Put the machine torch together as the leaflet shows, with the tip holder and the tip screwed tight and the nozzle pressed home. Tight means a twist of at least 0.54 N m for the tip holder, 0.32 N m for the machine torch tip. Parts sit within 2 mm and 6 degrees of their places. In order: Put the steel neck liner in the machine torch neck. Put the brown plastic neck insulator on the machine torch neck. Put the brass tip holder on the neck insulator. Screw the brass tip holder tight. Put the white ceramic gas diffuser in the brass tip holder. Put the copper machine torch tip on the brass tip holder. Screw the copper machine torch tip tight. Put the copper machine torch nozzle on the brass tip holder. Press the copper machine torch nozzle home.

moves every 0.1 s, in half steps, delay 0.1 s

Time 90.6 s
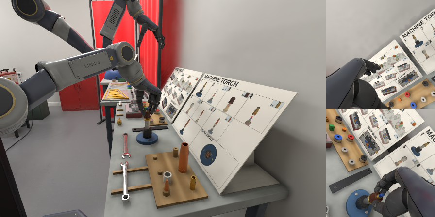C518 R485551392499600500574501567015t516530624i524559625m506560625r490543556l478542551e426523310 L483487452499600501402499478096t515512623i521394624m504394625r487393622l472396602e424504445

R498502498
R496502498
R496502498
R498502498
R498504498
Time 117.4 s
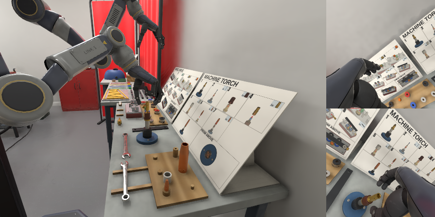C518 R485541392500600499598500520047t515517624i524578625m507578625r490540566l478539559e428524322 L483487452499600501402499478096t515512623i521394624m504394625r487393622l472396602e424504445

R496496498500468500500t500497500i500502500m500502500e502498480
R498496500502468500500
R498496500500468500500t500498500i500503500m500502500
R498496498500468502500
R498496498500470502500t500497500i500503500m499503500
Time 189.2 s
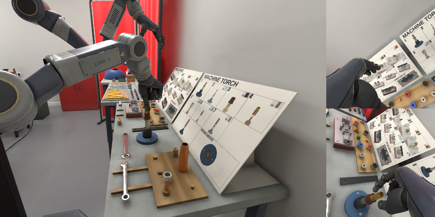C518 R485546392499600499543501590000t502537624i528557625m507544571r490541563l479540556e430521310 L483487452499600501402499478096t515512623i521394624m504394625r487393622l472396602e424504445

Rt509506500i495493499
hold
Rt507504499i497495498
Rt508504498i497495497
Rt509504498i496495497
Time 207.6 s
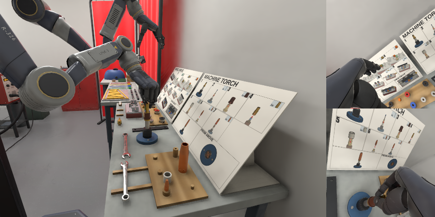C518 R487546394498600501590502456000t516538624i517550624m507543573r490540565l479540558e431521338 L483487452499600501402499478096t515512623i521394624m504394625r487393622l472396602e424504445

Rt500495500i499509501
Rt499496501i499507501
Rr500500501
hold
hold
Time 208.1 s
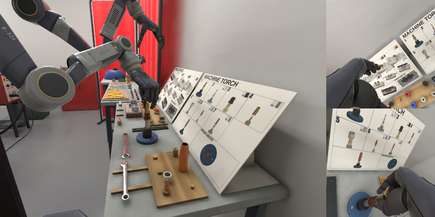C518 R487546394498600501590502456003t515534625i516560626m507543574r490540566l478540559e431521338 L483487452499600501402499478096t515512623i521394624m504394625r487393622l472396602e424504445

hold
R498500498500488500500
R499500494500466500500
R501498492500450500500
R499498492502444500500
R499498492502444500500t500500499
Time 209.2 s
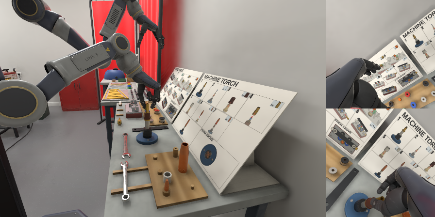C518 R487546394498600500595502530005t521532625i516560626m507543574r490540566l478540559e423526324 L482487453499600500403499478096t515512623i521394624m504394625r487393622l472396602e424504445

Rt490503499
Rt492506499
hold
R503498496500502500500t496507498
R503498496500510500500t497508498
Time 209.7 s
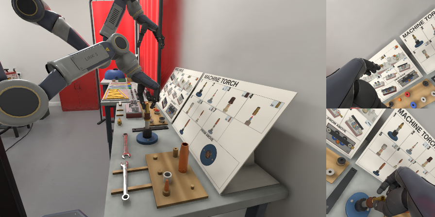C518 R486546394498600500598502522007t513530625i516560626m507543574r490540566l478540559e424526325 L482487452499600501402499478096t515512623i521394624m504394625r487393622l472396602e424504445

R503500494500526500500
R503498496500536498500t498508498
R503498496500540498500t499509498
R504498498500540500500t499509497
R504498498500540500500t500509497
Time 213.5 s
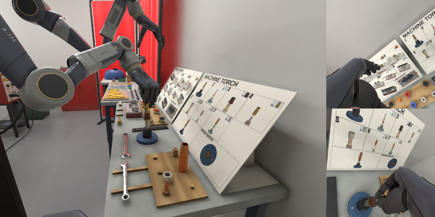C518 R487546394498600501589502455000t516540624i517549624m506544568r490541560l479540555e430521339 L483487452499600501402499478096t515512623i521394624m504394625r487393622l472396602e424504445

Rm500500497r500501497l500500498
Rm500500497l500501498
Rm500501498r500501498
Rm500501498l500501499
Rm500501499
Rt500506498i501498499m500500502r500499502l500500502
Rt499498500i499506501m500500505r500499506l500499503
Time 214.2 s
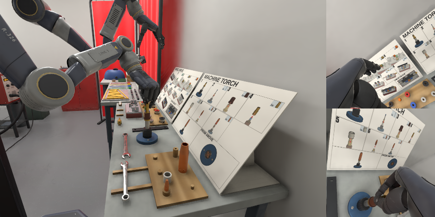C518 R487546394498600501589502455000t516539624i517550624m506545563r490542556l478541551e430521339 L483487452499600501402499478096t515512623i521394624m504394625r487393622l472396602e424504445

Rt499494501i499510502m500499506r500499505l500499505
hold
Rm500500503r500500502
Rm500500502r500500502l500500502
Rm500500502r500500502
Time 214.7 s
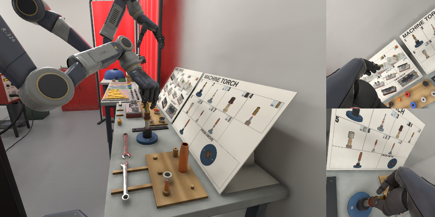C518 R487546394498600501589502455003t515534625i516560626m506544570r490541563l478540557e430521339 L483487452499600501402499478096t515512623i521394624m504394625r487393622l472396602e424504445

Rm500500502r500500502
Rm500500502r500500502l501500501
Rm500500502
hold
Rl500499501
hold
R500498496500498500500
R499498494
R499500492500498500500
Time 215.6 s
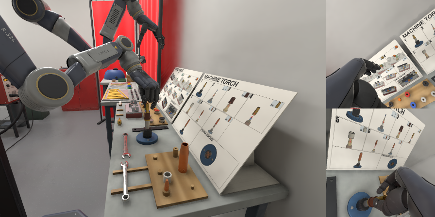C518 R487546394498600501590502456003t515534625i516560626m506544574r490541566l478539559e430521339 L483487452499600501402499478096t515512623i521394624m504394625r487393622l472396602e424504445

R499500492
hold
R499498494
hold
R499500494
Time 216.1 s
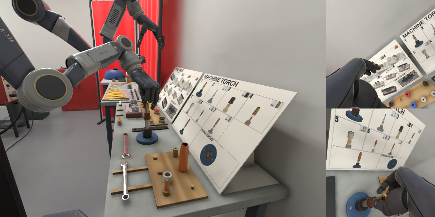C518 R487546393498600501590502457004t516533625i516560626m506544574r490541566l478539560e429522338 L483487452499600501402499478096t515512623i521394624m504394625r487393622l472396602e424504445

R499500494t498502499
hold
Rt497503499
hold
Rt497504499
Rt498502499i500494499
Ri500494500
Rt499501500i501494500
Rt499501500i501495500
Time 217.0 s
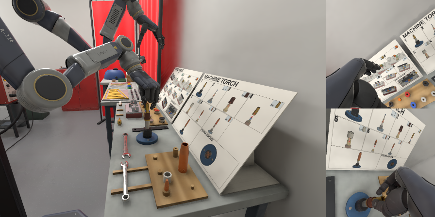C518 R487546393498600501590502457003t516532624i516556626m506544574r490541566l478539560e429522338 L483487452499600501402499478096t515512623i521394624m504394625r487393622l472396602e424504445

Rt499505499i501496498
R498500498t499509497i501493496m500499498r500500498l501500498
Rt499514496i501490495m500500497r500500497
Rm500500497l501501497
Rm500500497r500500497
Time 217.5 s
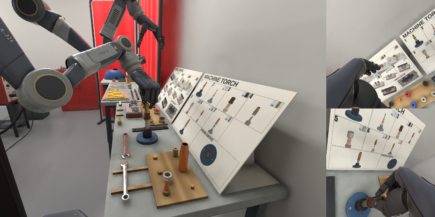C518 R487546393498600501590502457000t517533624i517551624m506544572r490541564l479539558e429522338 L483487452499600501402499478096t515512623i521394624m504394625r487393622l472396602e424504445

R498498496m500500497r500500497l501500498
Rt500512496m500500497r500500497l500500498
R498498496m500500497r500500497l500500498
R498498498
Rm500500497r500501497l500501498
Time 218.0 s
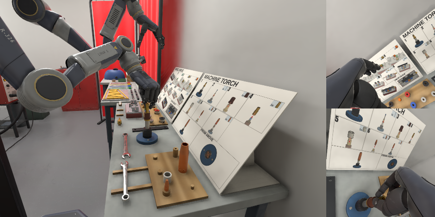C518 R487546393498600501590502457000t517535624i517550624m506544567r490541560l479540554e429522338 L483487452499600501402499478096t515512623i521394624m504394625r487393622l472396602e424504445

hold
hold
R500498496i501494498m500501498r499501499l500501498
hold
Rt498498501i499503502m500499510r500499509l500498508
Rt499503500i500502501l501498508
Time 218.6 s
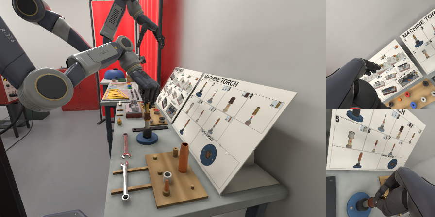C518 R487546393498600501590502457000t517536624i517547623m507545563r490542557l478541551e429522338 L483487452499600501402499478096t515512623i521394624m504394625r487393622l472396602e424504445

Rt499508498i500497498m500500506r500499505l501499504
Rt500513496i501493496m500500497r500500497l501500498
Rm500500497r500500497
Rt500511496i501494497
Rt499507498i500500499m500500501r500500501l500500501
R500498496t499501500i499508502m500500503r500500502l500500502
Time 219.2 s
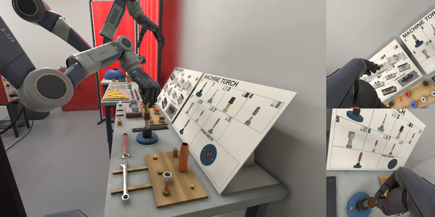C518 R487546393498600501590502457000t517536624i517547623m507543570r490540562l479539556e429522338 L483487452499600501402499478096t515512623i521394624m504394625r487393622l472396602e424504445

Rt498497500i498512502m500500504
Rt498497500i498511502r500500502l500500502
Rt498498500r500500502l500500502
Rr500500502
hold
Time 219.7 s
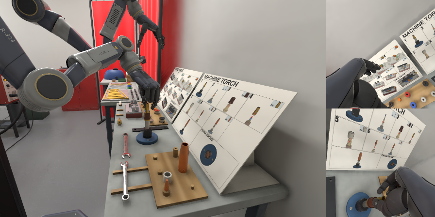C518 R488546393498600501590502457004t516532625i516560625m507543574r490540566l479539559e429522338 L483487452499600501402499478096t515512623i521394624m504394625r487393622l472396602e424504445

hold
R498498498500492500500t498501500
R498500496500470500500
R497500494500452500500
R497500494502444500500t499502499
R499500492502442500500
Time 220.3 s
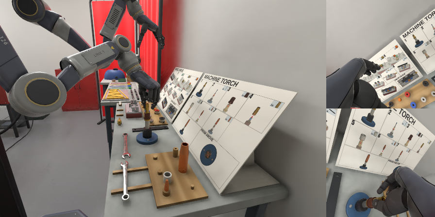C518 R487546393497600501598503481005t516532625i516560625m507543574r490540566l479539559e427523334 L483487452499600500402499478096t515512623i521394624m504394625r487393622l472396602e424504445

R499500492500442500500t497503499
R501498492500444500500t495503499
R503498490500444500500t493503499
R505500487500442498500t492503499
R500498496500516500500t490503499
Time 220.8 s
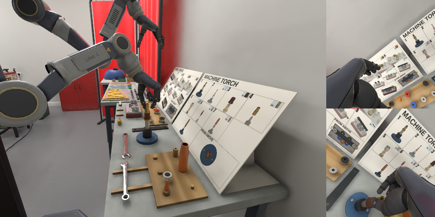C518 R487546394497600500596503529004t520533624i516560625m507543574r490540566l479539559e423527326 L482487453499600500403499478096t515512623i521394624m504394625r487393622l472396602e424504445

Rt488503499
Rt488503499
hold
Rt490503498
R503500490500504498500t490504498
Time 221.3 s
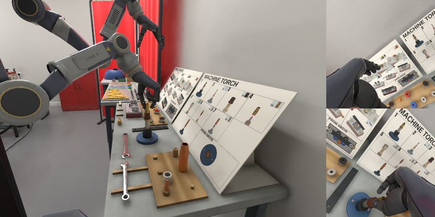C518 R486546394496600500597504523004t516533625i516560625m507543574r490540566l479539559e423527327 L483487453499600500402499478096t515512623i521394624m504394625r487393622l472396602e424504445

R503500490500520498500
R503498490500534500500
R505498489500538500500
R505498491498538500500
R503498492498540500500
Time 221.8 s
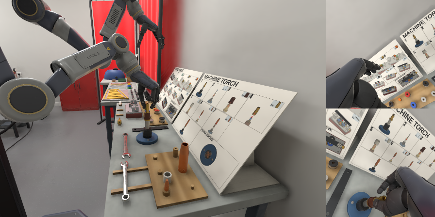C518 R486546394497600501600503499004t514533625i516560625m507543574r490540566l479539559e424526330 L482487453499600501402499478096t515512623i521394624m504394625r487393622l472396602e424504445

R501500492500536500500
R501500492500520500500t494505498
R501498492t496505498
hold
Rt497505498
Rt500503499i500495500
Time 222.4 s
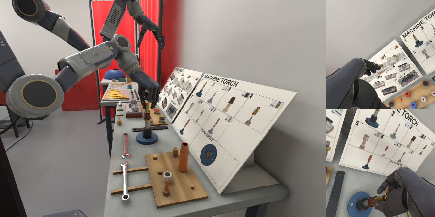C518 R487546394497600502598504480004t512533624i516560625m507543574r490540566l479539559e426524334 L482487452499600501402499478096t515512623i521394624m504394625r487393622l472396602e424504445

R501500494t502501500
R500500496i501495500
Rt501501500i501495500
Ri500495500
Rt500504499i500497499
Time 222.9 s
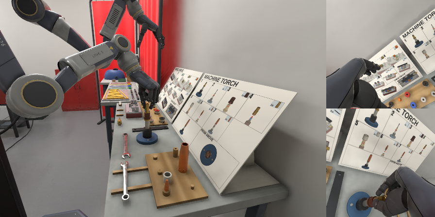C518 R487546393497600501598504480002t515532625i516554626m507543574r490540566l479539559e426524334 L483487452499600501402499478096t515512623i521394624m504394625r487393622l472396602e424504445

Rt500509498i501494497m500500498r500500498l500500498
Rt500507498i501496498m500500497r500500497
Rt500508498i501496498m500500497l501500497
Rt500508498i501496499m500500497r500500497
Rt500508498i501495498m500500497r500500497l501501498
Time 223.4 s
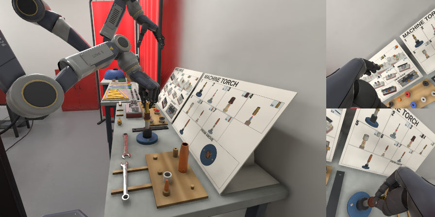C518 R487546394497600501598504480000t516536624i517550624m507543571r490540563l479539557e426524334 L483487452499600501402499478096t515512623i521394624m504394625r487393622l472396602e424504445

Rt500509497i501494498m500500497l500500498
R500498498t500510497i501493497m500500497r500500497l500500498
Rt500510496i501494497m500500497l500500498
Rm500500497r500501497l500501498
R500498496t499509497i500496498m500500497l500501498
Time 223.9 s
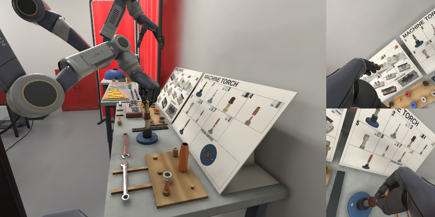C518 R487546394496600501598504480000t517539623i518545622m507544566r491540559l479540554e426524334 L483487452499600501402499478096t515512623i521394624m504394625r487393622l472396602e424504445

Rm500501498
Rr499501499l500501499
R498498496m500501499r499501499l500501499
hold
Rr500501499l500501499
R500498496i501495498
Rr500501499
hold
Rt500509497i501495498
R500498498500506498500t499497501i499505503m500499512r500498510l501497509
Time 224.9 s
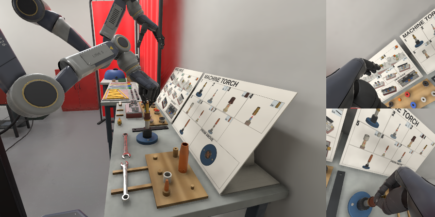C518 R486546394496600501598504480000t516540623i518546623m507545563r490543556l478542551e426524334 L483487452499600501402499478096t515512623i521394624m504394625r487393622l472396602e424504445

R500498498500514498500t499502500i499504502m500499511
R500498498500518500500t500506498i500499499m500500505r500499505l501499504
R500498498500518500500t500511496i501491495m500500497r500500497l500500498
R500498498500516500500r500500497l501500497
R500500500500516500500t500516495i502489495m500500497r500500497l501500498
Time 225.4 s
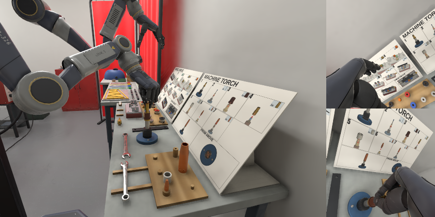C518 R487546394497600501595503468000t516538624i517548625m507544571r490541563l479540557e427523337 L483487452499600501402499478096t515512623i521394624m504394625r487393622l472396602e424504445

R500498498500518500500m500500497r500500497l501501498
R500498498500518500500t501514496m500500497l500500498
R498500498500494500500m500500497r500501497l500500498
R498500498i502487495m500500497l500500498
Rr500501498l500501498
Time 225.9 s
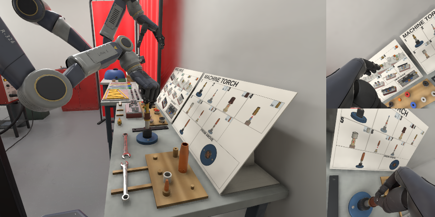C518 R487546395497600502592503461000t515541624i517550625m507544565r490541558l479540553e428522339 L483487452499600501402499478096t515512623i521394624m504394625r487393622l472396602e424504445

Rm500501498
Rr499501499l500501499
Ri502488496
Rt500506498i501495498m500500504r500499502l500500502
Rt500498500i500505500m499500507r500499504l501498506
R498498498t500494500i499511501m499499510r500499508l500499504
